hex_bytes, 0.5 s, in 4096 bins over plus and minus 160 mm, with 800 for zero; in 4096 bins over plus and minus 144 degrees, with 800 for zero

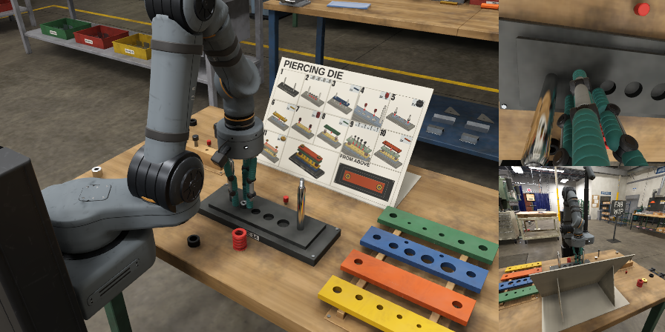R -34 634 870, 0 100 1, 97 -1 24, 24. Base. Camera 686, -2 53 85, 100 3 0

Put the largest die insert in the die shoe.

8167E332B800800800D12800800800
